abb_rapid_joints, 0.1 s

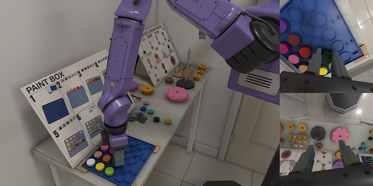R joints 137 43 63 122 -29 -96 67, 385 -127 1089, 0 0 -100, -50 87 0, 60. L joints 130 19 -36 119 65 -22 -29, 310 481 814, 0 0 -100, -87 50 0, 27. Torso joints 764. Base. Camera -70 778 1335, 60 -63 -50, -73 -69 0
T_ROB_R: MoveAbsJ [137.3,43.4,62.7,122.3,-28.9,-95.9,66.9], vmax, fine, tool0;
T_ROB_R: g_MoveTo 59.7;
T_ROB_L: MoveAbsJ [129.8,18.5,-35.5,119.0,65.0,-22.1,-28.9], vmax, fine, tool0;
T_ROB_L: g_MoveTo 26.6;
Set_torso [764.5];
Set_base [0.0,0.0,0.0];

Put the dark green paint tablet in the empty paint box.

T_ROB_L: MoveAbsJ [129.6,18.6,-35.4,118.8,65.0,-22.0,-28.9], vmax, fine, tool0;
T_ROB_L: g_MoveTo 21.7;
Set_base [0.0,-0.1,0.0];
